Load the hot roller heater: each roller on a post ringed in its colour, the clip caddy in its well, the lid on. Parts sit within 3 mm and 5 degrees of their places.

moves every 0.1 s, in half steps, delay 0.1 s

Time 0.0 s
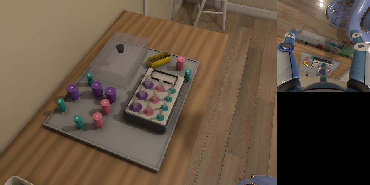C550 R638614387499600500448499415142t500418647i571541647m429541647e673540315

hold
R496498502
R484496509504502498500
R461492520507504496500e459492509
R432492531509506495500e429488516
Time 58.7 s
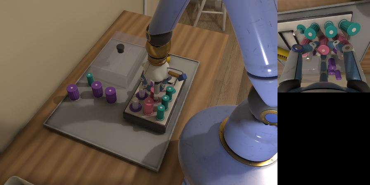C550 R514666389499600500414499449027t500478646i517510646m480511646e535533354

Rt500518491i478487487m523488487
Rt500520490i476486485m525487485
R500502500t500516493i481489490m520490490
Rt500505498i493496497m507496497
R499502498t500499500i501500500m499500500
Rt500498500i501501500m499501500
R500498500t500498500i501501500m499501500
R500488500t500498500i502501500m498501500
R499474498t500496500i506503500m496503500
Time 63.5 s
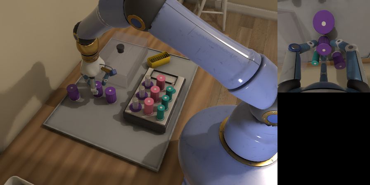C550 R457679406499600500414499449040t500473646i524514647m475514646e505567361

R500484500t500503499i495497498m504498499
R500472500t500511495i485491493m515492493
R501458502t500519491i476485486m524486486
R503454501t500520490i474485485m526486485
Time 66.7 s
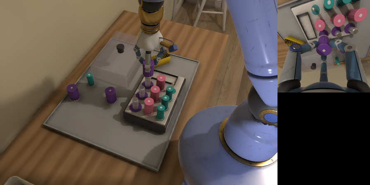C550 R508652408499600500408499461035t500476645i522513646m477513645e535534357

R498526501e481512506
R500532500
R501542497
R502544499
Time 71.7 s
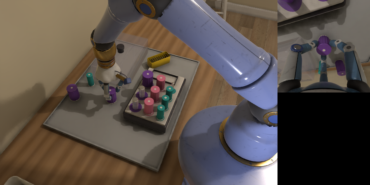C550 R471678399499600500408499461037t500475647i522513647m475514647e510556357

R502474499t500522489i473483484m527485485
R502464499t500519491i476485486m524487487
R500458500t500515494i481488490m519489491
R500472500
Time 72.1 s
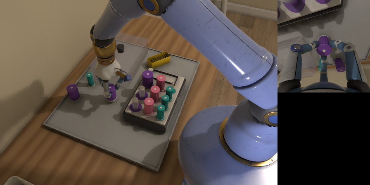C550 R471672398499600500408499462034t500476646i522513647m477514646e512552355

R500490500
hold
hold
R509490500
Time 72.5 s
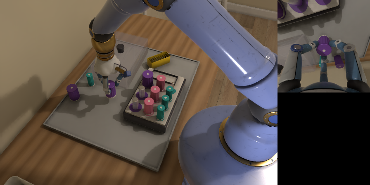C550 R472670399499600500408499461035t500476646i522513647m477514646e513551355

R517478498
R537460493
R559446490
R576436488t500516493i479487489m520489490
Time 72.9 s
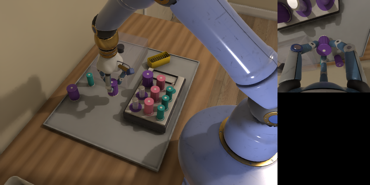C550 R477664398498600500408499461035t500476646i522513647m477514646e520543352

R585436488t500518492i477486487m523487489
R585446488t500520491i474484485m525486487e563448474
R578458489t500521490i473484484m526485486
R556482494
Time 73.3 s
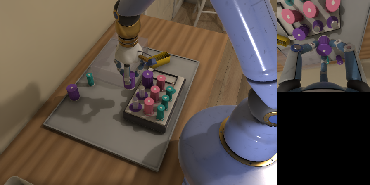C550 R495651395498600500408498461034t500476646i522512647m477514646e534532347

R537502500
R517508502t500519491i476486486m523487488
R505506502t500515493i481488490m518490491
Rt500515494
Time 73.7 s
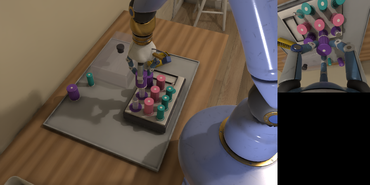C550 R502651394498600500408499461034t500476646i522512647m477514646e536531348

hold
hold
R500506500
R500514500
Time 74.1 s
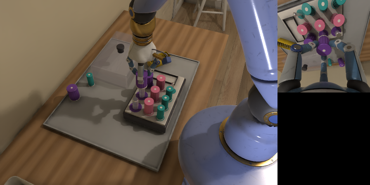C550 R502651394499600500408499461035t500476646i522512647m477514646e535531348

R500520500
R502526499
R502534499
R498542501
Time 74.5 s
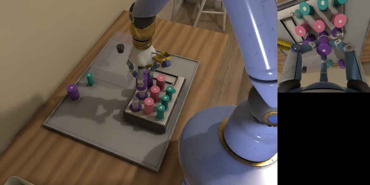C550 R502657394499600500408499461035t500476646i522512647m477514646e532533350

R498542501t500517493i479488489m520488491
R498538501t500519492i477486487m522487489
R498526501t500517492i478487488m520488490
R501514502t500516493i480489490m518489491
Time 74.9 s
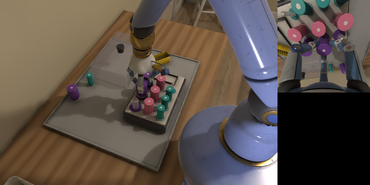C550 R502665394499600500408499461035t500476646i522512647m477513646e528537354

Rt500518492i478488488m520488490
Rt500516493i480488489m519489491
Ri480488490m518489491
hold
Rt500512495i485491493m514492494
R500502500t500504498i495497498m505497498
Rt500499500i501500500m499500500
Rt500499500i501501500m499501500
R502498499t500498500i501501500m499501500
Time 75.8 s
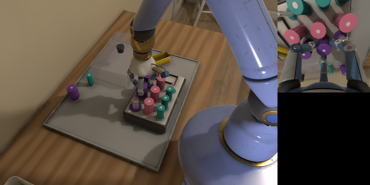C550 R502666395499600500408499461038t500474647i524513647m475514646e528538355

R502488499t500498500i501501500m498501500
R499474498t500494500i505503500m495502500
R488464500t500494500m495503500
R474462503t500495500m497501500
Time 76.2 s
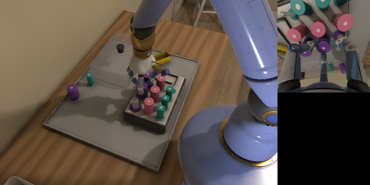C550 R501662394499600500408499462048t500469647i527515647m472516646e530535352

R447470507
R421480510e464522488
R407494510
R403504510
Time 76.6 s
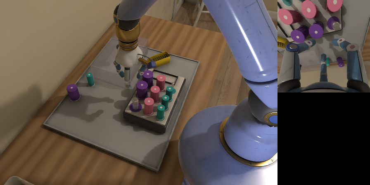C550 R486657396499600500408499461051t500467647i529516647m470517646e524539350

R403510510
R400514509501500502500
R397514511
R396512514
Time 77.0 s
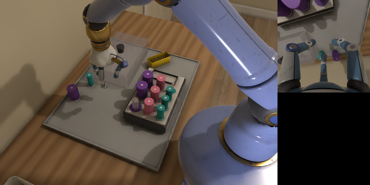C550 R464659399500600500408500461051t500467647i529516647m470517646e512551352

R399514515
R399520515
R406526511
R416530505
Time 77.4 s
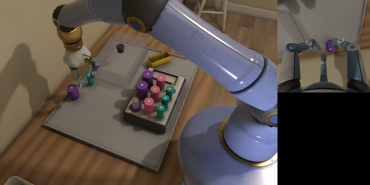C550 R443663401500600500408500461051t500467647i529516647m470517646e502568356

R440530503
R466528505
R485518506
R495508503
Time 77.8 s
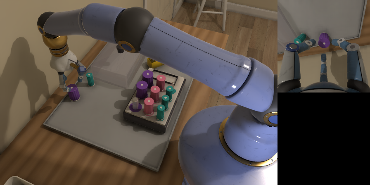C550 R434669402499600500408500462051t500467647i529516647m470517646e499580360

hold
R500500500501500502500
hold
R500498500
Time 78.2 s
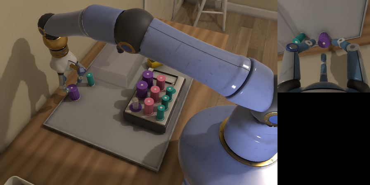C550 R433669402499600501408499462051t500467647i529516647m470517646e499580359

hold
hold
R500506500t500498500i501501499m499501500
R501514502
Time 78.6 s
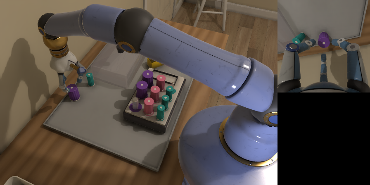C550 R433669402498600501408499461051t500466647i529516647m470517646e499580359

R500526500i501501500
R499534498
R497536499501500502500
R498528501
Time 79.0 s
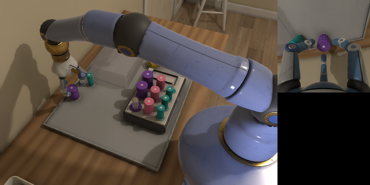C550 R433676402498600501408499461054t500465647i530517647m470518646e498584360

R501514502
hold
R502500499
hold
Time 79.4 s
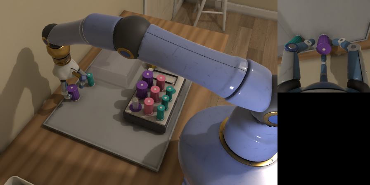C550 R433678402498600501408498461054t500465647i530517647m469518646e498585360

hold
R501500502t500503500i497498500m502499500
Rt500505500i495497500m504498500
R503500501t500505500
R502500499t500505500i495497500m504498500
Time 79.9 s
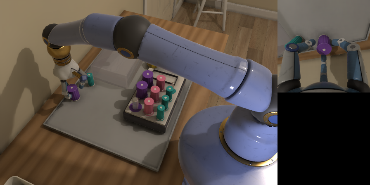C550 R433678402498600501408498461048t500468647i527516647m472516646e498585360

Rt500505500i495497500m504498500
Rt500505500i495497500m504498500
R501498502t500505500i495497500m504498500
R501494502t500504499i494497498m505497499
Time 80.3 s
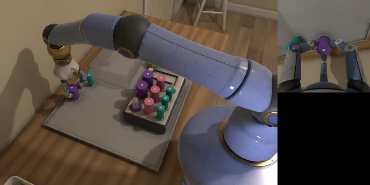C550 R433678402498600501408498461039t500473647i523513647m475515647e498584360

R501486502t500512495i484491492m515491493e499494494
R500474500t500519491i475485485m525486487
R500462500t500521490i474484484m527485485
R501456502t500518492i478486487m523487488
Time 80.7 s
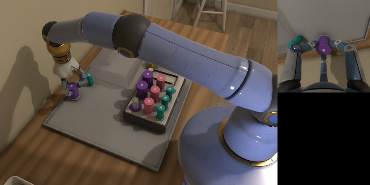C550 R433674402498600501408498461035t500475646i521513646m476513646e498582359

R501470502t500513494i482489491m519490491
hold
hold
Rt500514494
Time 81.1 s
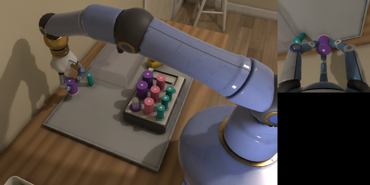C550 R433669403498600501408498461036t500475646i521513646m476513646e499580359

R502498499
R508492498
R518484495
R537474489
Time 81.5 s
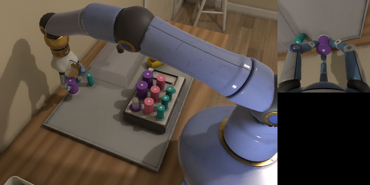C550 R435668402498600501408498462036t500475646i521513646m476513646e499576358

R559468479t500515494i481488490m520490491
R578464468499500498500m520490490
R589464462t500517492i479486488m523489488
R594464464t500519491i476485486m525487486e549414461
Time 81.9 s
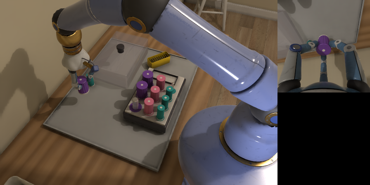C550 R451661396497600501408498461035t500475646i521512646m476513646e507557351

R598464466t500520491i475485485m526486486
R594466468
R591468470
R590472469
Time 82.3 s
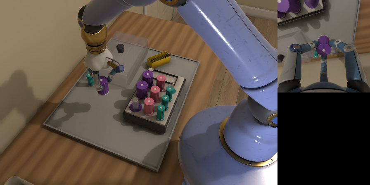C550 R471654389497600501408498462035t500475646i521512646m477514646e520541345

R590476469
R587478470
R580482474
R561494482
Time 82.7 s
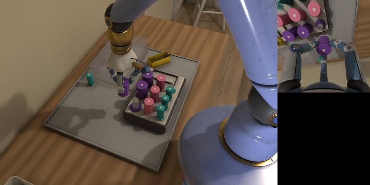C550 R490649383497600501408498461035t500475646i521512646m477514646e534530341

R542506488
R519508494t500517493i478487488m522488489
R505504497t500514495i482489491m518490492
hold
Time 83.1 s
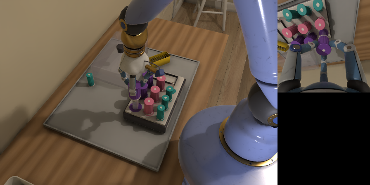C550 R495650381498600501408498461035t500475646i521512646m477514646e537529341

Rt500514494
Ri482490491
hold
R500500500
R502508499499500498500e488504495
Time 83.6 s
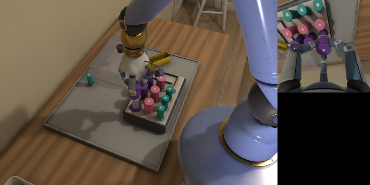C550 R495650381498600501408499461035t500475646i521512646m477514646e537529341

R502518499
R502524499
R500526500
R498532501
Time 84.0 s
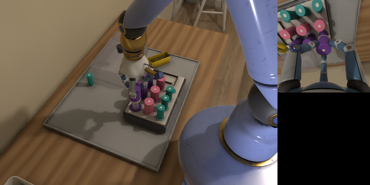C550 R496654381499600500408499462035t500475646i521512646m477514646e533531342

R496538500
R498542501
R501538502
R501528502t500515494i481489490m519489491
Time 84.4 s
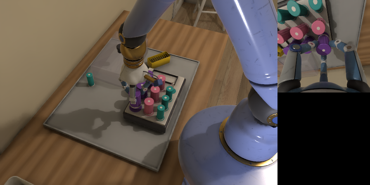C550 R495663381500600500408500461035t500475646i522512646m477513646e527535345

R500516500t500518492i478488488m521488489
R498506501t500520491i476486486m524486487
Rt500521490i475486485m525486486
hold
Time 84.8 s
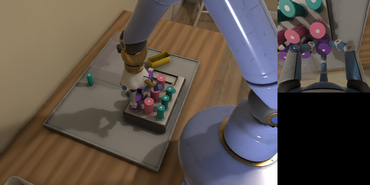C550 R496666381499600500408499461035t500475646i522512646m477513646e526536346

hold
R500502500t500511496i486493494m513493495
Rt500499500i499500500m500499500
R500500500i501500500m499500500
R503498501t500499500i501501500m499501500
R503486501t500499500i501501500m499501500
